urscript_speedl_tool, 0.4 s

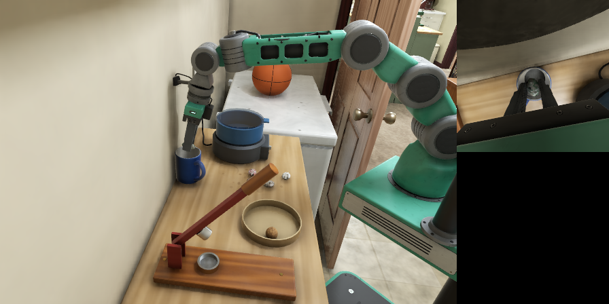R -93 463 828, -19 98 2, 12 0 99, 26. Camera 588, 3 50 86, 100 -6 0

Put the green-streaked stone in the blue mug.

speedl(in_tool([-0.008, 0.002, 0.093, 0.00, 0.00, 0.00]), a=5)
rq_move(212)
